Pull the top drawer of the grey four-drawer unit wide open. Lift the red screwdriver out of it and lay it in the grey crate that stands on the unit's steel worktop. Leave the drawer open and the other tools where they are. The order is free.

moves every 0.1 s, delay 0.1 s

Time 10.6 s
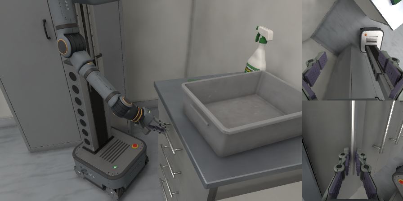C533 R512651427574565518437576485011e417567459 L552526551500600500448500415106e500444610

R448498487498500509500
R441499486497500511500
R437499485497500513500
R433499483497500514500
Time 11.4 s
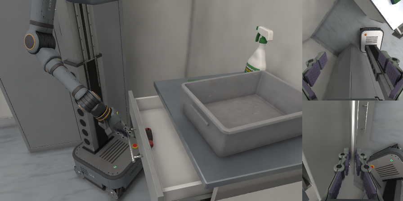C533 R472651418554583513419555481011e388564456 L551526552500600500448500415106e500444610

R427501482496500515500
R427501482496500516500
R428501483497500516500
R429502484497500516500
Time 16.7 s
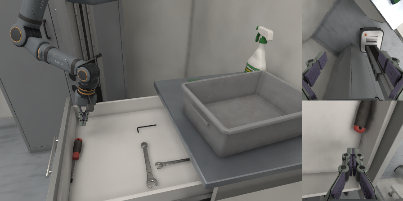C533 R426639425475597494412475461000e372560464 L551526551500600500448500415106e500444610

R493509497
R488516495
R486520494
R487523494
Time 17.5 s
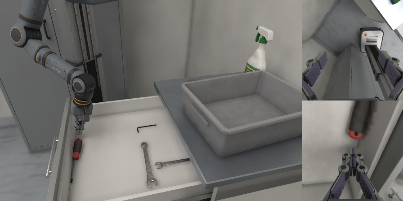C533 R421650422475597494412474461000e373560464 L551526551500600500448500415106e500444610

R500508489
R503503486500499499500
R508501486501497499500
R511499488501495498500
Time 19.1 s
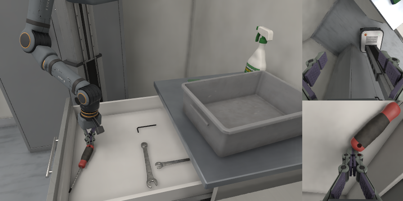C533 R436654409486599497421487440000e384563455 L551526551500600500448500415106e500444610

hold
hold
R499495501498501500500
R499490503496503499514
R498483506493506497507
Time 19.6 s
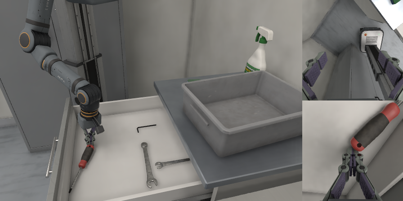C533 R436653409487599496421487440000e384563455 L551526551500600500448500415106e500444610

R496478509491509495510
R496477508488512494500
R497480505486514493514
R499487500485516493500
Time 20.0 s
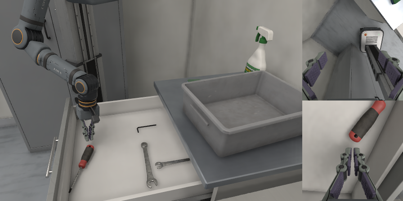C533 R435646412491599486414485451008e376561458 L551526551500600500448500415106e500444610

R501492497485516493513
R502496495485516493500
R502497495484516493509
R502498495484516492500
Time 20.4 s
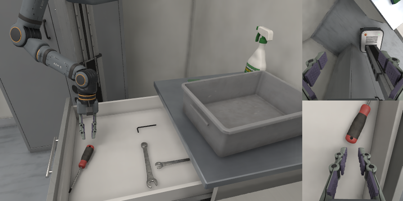C533 R436643410495595470405486471027e372560464 L551526551500600500448500415106e500444610

R501499495484515492510
R501499495484515493500
R501498496484515493509
R501497496484515493500
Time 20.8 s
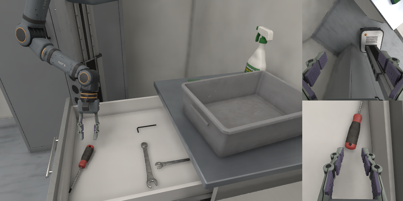C533 R436643409496588453401491491042e373561471 L551526552500600500448500415106e500444610

R501497496485514493505
R500498496488512495500
R500499497491509496500
R499500498494505498500
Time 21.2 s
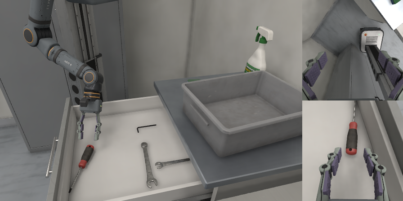C533 R437642407494580440400498508050e376563478 L551526552500600500448500415106e500444610

R499500499
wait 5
R499500500
hold
R499500499
hold
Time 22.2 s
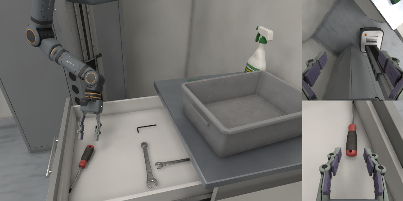C533 R437643407493578437401500511050e378564480 L551526552500600500448500415106e500444610

hold
hold
R498504496
R498509492
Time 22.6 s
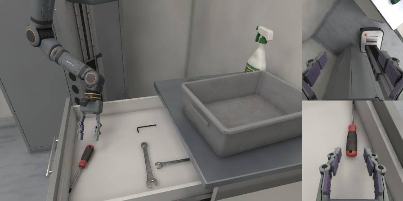C533 R437643406493578437401500511050e378564480 L551526551500600500448500415106e500444610

R498516486
R497521484500501500500
R497523483
R497521484
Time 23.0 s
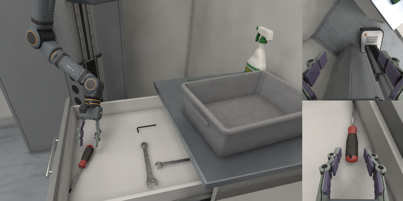C533 R436648402492577437401500512050e380565476 L551526552500600500448500415106e500444610

R497517486
R497512489
R497508494
hold
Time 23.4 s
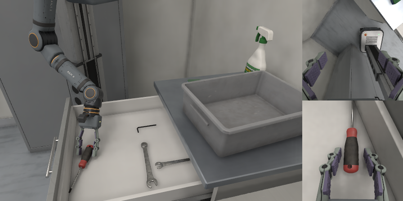C533 R436654397492577437401500512050e384566472 L551526551500600500448500415106e500444610

hold
R500499500500500500460
R500499500500500500460
R500499500500500500460
hold
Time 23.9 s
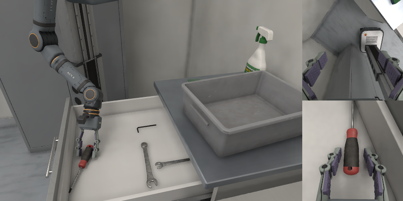C533 R436655396492577437401500512049e385566471 L551526552500600500448500415106e500444610

R499499501500500499460
R499499501500500499466
hold
hold
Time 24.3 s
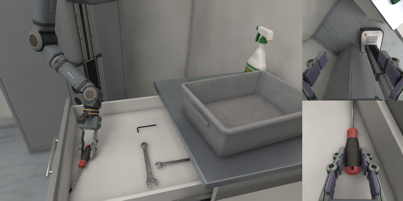C533 R436655397493578437401500512032e384566471 L551526551500600500448500415106e500444610

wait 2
R504494501500499501500
R510487501500497501500
R522476501500494501500
R531468501499491501500
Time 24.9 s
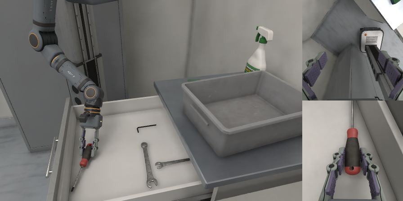C533 R438653397493578437400499510032e384566472 L551526551500600500448500415106e500444610

R539459502499489501500
R543454502499488501500
R547452500499488501500
R550454499500488500500
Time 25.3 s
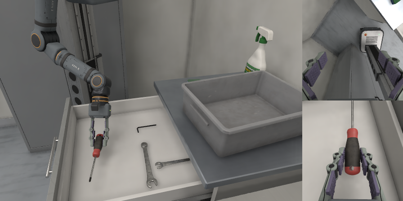C533 R451639397500577437400498497032e385567473 L551526551500600500448500415106e500444610

R553455498500488499500
R555456498500488498500
R556455499500488498500
R555454500499488497500
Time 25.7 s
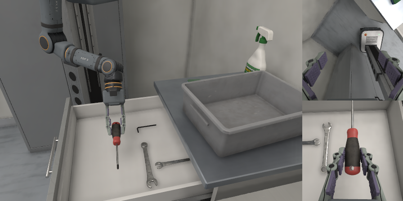C533 R470624397510577437401499483032e393569474 L551526551500600500448500415106e500444610

R554453500499488497500
R552454500499488497500
R553455500498487497500
R553456500498487497500
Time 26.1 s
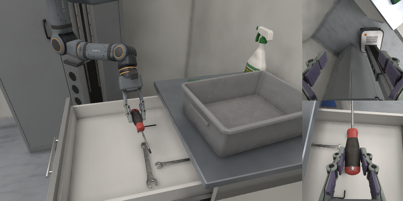C533 R488608397521577439405501469032e405570474 L551526552500600500448500415106e500444610

R555457501497486497500
R556458502497486498500
R557460503498486499500
R557462504499485499500
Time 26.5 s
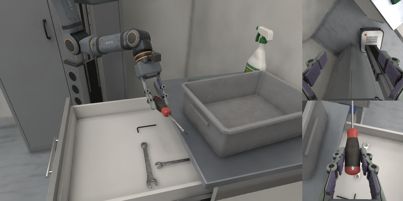C533 R508594398532574441411502454032e420569473 L551526551500600500448500415106e500444610

R559467506500484499500
R560473509501483500500
R562481510503483501500
R564488512504482502500
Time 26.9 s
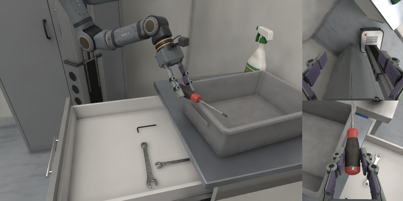C533 R529583400542575448421502438032e436564470 L551526552500600500448500415106e500444610

R565497512505480502500
R566503513505479502500
R565508513504478502500
R564511513502478501500
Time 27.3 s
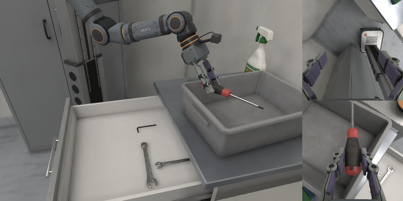C533 R552583404549579463437503422032e451555464 L551526552500600500448500415106e500444610

R556511513499479500500
R547510512497481498500
R533507510497486498500
R521505508497491498500
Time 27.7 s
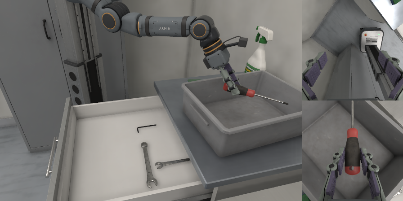C533 R572587408556579475458501409032e464540456 L551526551500600500448500415106e499444610

R509502504
hold
R498499500500500499500
hold
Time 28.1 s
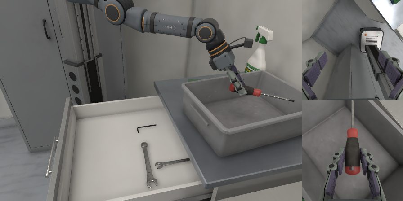C533 R577588410558578477463499407032e468533455 L551526552500600500448500415106e499444611

hold
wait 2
R496498500
hold
hold
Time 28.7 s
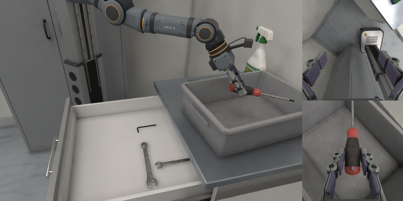C533 R577588410558578477463500407032e468533455 L551526552500600500448500415106e499444610

hold
hold
R498500500 L498501500
R498505500e502503498 L498506500e501505497
R497513500e502511498 L498513500e501513497
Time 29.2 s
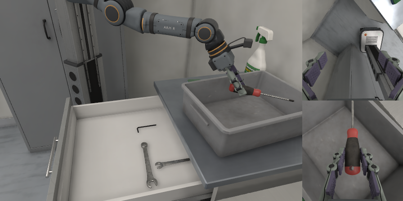C533 R577588410558578477463500407032e468533455 L551526551500600500448500415106e500444610

R497521500e501519498 L498522501e501521497
R498528500e502520498 L498528501e503525498
R498529500e502521498 L498530500e504527498
R498527500e502522498 L498528500e502526497
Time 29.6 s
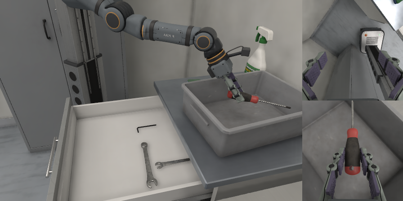C533 R576596410558578477463500407032e468539455 L551535552500600500448500415106e500451611

R497524500e501524499 L498525500e501524496
R497523500e501523499 L497524500e500523496
R497524500e501523498 L497524500e501524497
R497525500e502522498 L498525500e501524497
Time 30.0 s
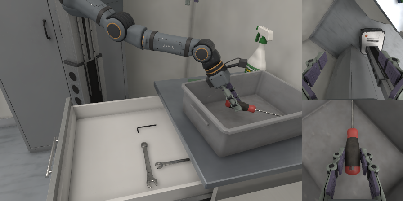C533 R576606410558578477463500407032e468548454 L551544551500600500448500415106e500460611

R498524500e502522499 L498525501e501524497
R498523501e501523499 L499524501e501524496
R498522501e501524499 L498523500e500523496
R497519501e500525500 L498519500e498521495
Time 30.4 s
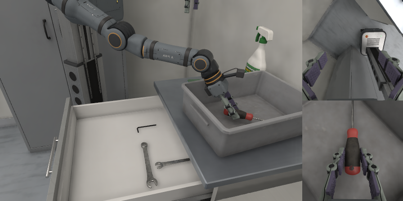C533 R577614410558578477463500407032e468556454 L551553552500600500448500415106e500469611

R497512500e500520500 L497512500e498515495
hold
hold
hold
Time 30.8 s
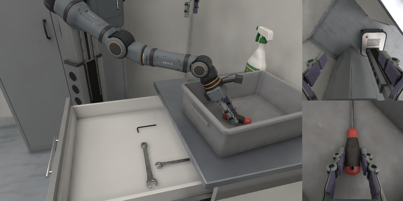C533 R576619410558578477463500407032e468565455 L551557551500600500448500415106e499475610

hold
hold
hold
R498499500500500500515
R498499500500500500509
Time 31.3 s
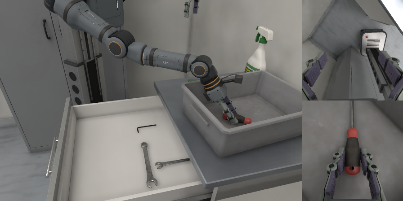C533 R576619410558578477463500407032e468565455 L551557551500600500448500415106e499475610

hold
hold
hold
hold
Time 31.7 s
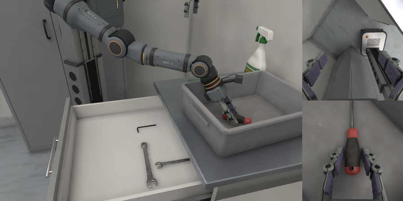C533 R577619410558578477463500407041e468564455 L551557552500600500448500415106e499475610

R496495501500500499504
R493488502
R489476504
R486464506
R481452508500500500507
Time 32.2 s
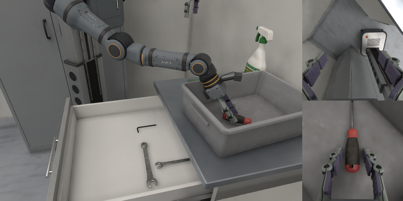C533 R575616410559577476463500407045e466568456 L551557551500600500448500415106e499475610

R478445509
R474442510500500501523
R471443512
R468447513501500501540
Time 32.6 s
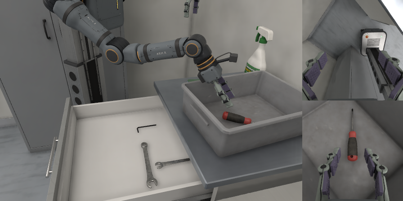C533 R568598413559577476463500407057e463574461 L551557552500600500448500415106e499475610

R467453514
R471462511501500500525
R477472508
R485483505500500501500
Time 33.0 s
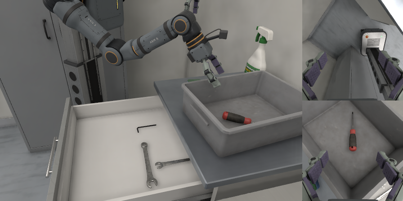C533 R558582418559577477463500407106e461577465 L551557552500600500448500415106e499475610

hold
hold
R498499500
R498499500
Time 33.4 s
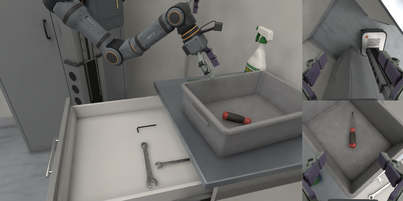C533 R555578419558578477463500407106e461577466 L551557552500600500448500415106e499475610

L498499500
hold
hold
hold
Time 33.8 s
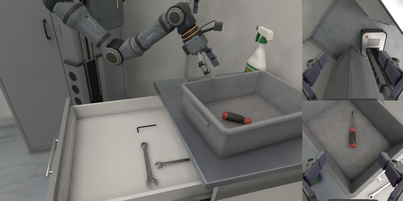C533 R554578419558578477463500407106e461577466 L551557552500600500448500415106e499475610

hold
hold
hold
hold
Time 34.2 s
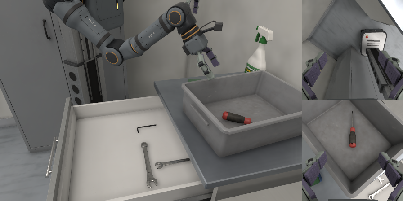C533 R554578419558578477463500407106e461577466 L551557551500600500448500415106e500475610

done
